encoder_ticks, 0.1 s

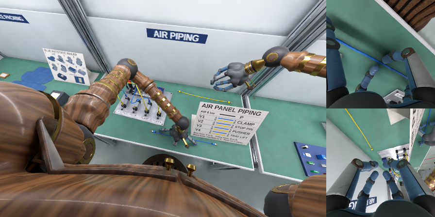R joints 61 101 -103 113 113 -45 -73, 665 -182 343, 15 52 -84, -44 80 41, 26, tips 0 -23 179, 23 0 179, 0 23 179, -23 0 178. L joints 14 75 -129 118 55 -65 110, 366 -29 2, 0 0 -100, -99 13 0, 21, tips 0 20 163, 146 0 157, 0 -20 162, -146 0 158. Torso joints 444. Base. Camera 102 14 872, 49 13 -86, 25 -97 0
2738,3192,876,3332,3330,1536,1217,26,0,-23,179,23,0,179,0,23,179,-23,0,178,2211,2899,577,3394,2673,1306,3297,21,0,20,163,146,0,157,0,-20,162,-146,0,158,444,0,0,2048

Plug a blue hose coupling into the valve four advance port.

2738,3192,876,3332,3330,1536,1217,26,0,-23,178,23,0,179,0,23,179,-23,0,179,2212,2896,576,3391,2669,1307,3297,21,0,20,163,145,0,157,0,-21,163,-146,0,158,444,0,0,2048
